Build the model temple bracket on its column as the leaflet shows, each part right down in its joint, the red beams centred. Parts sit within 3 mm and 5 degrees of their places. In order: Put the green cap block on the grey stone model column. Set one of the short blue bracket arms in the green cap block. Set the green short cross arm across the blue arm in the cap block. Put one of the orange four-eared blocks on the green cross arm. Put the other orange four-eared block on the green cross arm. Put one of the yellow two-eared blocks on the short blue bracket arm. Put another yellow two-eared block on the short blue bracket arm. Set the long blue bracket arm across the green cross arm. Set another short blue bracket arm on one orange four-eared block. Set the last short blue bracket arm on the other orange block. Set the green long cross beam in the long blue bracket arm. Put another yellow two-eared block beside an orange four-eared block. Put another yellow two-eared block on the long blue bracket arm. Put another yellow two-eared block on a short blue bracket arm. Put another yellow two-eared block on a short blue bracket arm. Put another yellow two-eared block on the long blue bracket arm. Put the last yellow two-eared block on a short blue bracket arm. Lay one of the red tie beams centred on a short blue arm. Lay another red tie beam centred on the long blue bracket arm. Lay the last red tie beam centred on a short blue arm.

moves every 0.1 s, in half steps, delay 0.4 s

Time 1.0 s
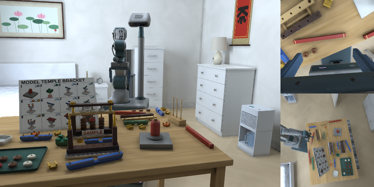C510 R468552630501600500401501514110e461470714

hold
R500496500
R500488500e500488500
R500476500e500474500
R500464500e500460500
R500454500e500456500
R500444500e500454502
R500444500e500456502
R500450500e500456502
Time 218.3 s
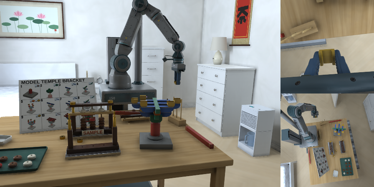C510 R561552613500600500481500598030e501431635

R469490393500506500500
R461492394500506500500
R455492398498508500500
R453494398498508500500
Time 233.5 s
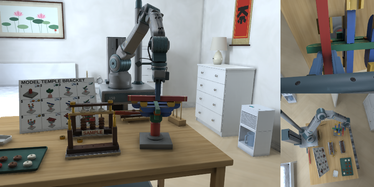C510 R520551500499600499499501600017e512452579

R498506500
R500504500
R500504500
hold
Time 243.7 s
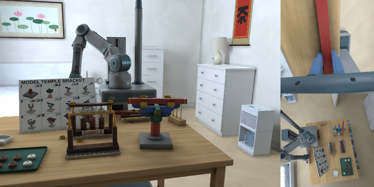C510 R394607635500600500474500597017e402470676

R490414497500502500500e569420464
R488404497e583426473
R486396497e589436488
R482392494498502498500e591448498
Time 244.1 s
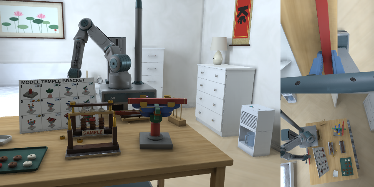C510 R393596635500600500474500597017e409459672

R478392496e586456499
R476392496500504500500e581464493
R476392496500504500500e573468486
R474392494
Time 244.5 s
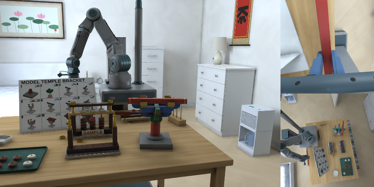C510 R390577634499600500475500597017e424444666

R477392490500502498500
R481394482500504500500
R495400467500504500500
R508410451500504500500e550478450
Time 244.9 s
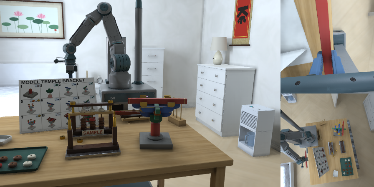C510 R386555633499600500477500597017e442435663

R524430430500504498500
R539452415500504498500
R550474408500504500500
R556490407498504500500
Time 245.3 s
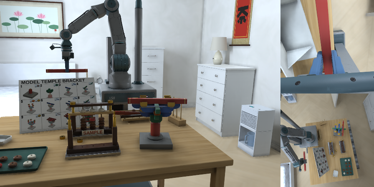C510 R383534629499600500479500598017e453430656

R558496405498504500500
R558498407498504500500
R558498407500504500500
R558500407500504500500
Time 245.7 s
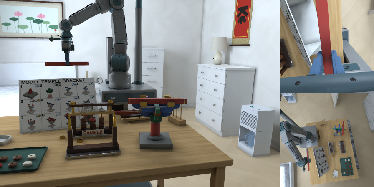C510 R389523613500600500481500598017e460428650

R558500407500504498500
R560502407498504498500
R562502409498504500500
R566504411498504500500
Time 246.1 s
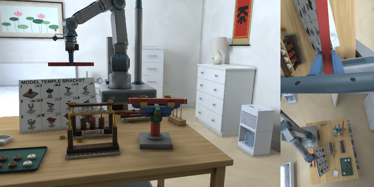C510 R401523594499600500484500599017e461427646

R570504416498504500500
R573506420500504500500
R579506425500504500500
R583506427500504500500
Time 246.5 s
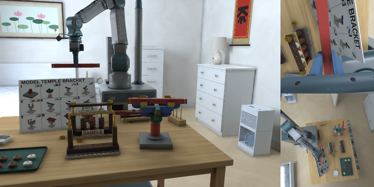C510 R413523575500600500487500599017e461426637

R586506433498504500500
R590508438498504500500
R593508442
R595508446500504498500
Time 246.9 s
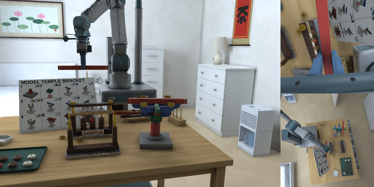C510 R428524558500600500489500599017e463425628

R599510450
R600512454500504500500
R602512457
R602510459498504500500
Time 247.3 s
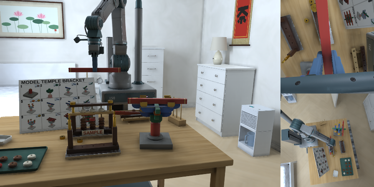C510 R446526545499600500492500600017e466426620

R604510461
R604512463500502498500
R604512463500502498500e546514460
R603512465
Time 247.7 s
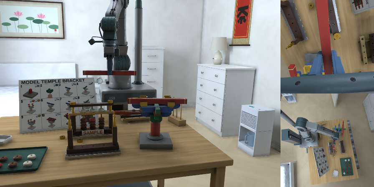C510 R466528535499600500495500600017e471427612

R603510465498502500500
R601512465
R595522464500502500500
R587532467500502500500
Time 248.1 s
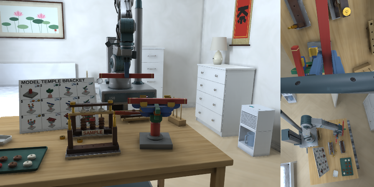C510 R487531527500600500497500600017e478429603

R568544476
R550550484498502498500
R527552492
R510550495
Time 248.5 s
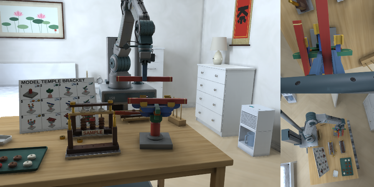C510 R508534519499600500498500600017e488434595

R502542498
R500530500
R498516502
hold
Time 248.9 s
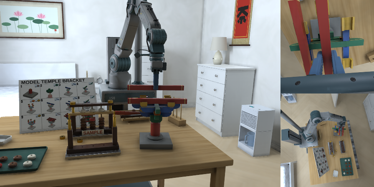C510 R519544515500600500500500600017e496439587

hold
hold
R502502498
R502504496500498502500
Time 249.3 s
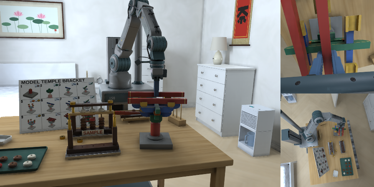C510 R519551515500600500499500600017e497441585

R502506498
R500506498
R500508500
R500508500
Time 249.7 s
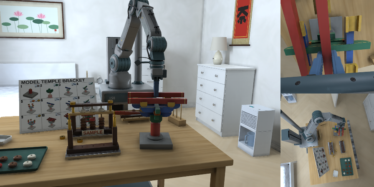C510 R520551515500600500499500600017e497441584

R500508500
R500506500
R500508500
R500508500
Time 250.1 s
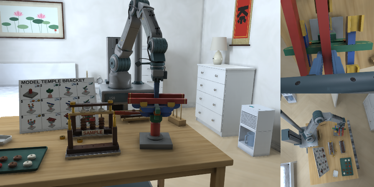C510 R520552515499600500499500600017e498442584

R500508502
R500508502
hold
hold
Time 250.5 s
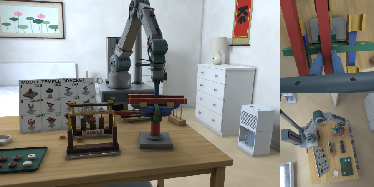C510 R520553514499600499498501600017e499443583

R500504502
R500500502
R500496502
R498492502
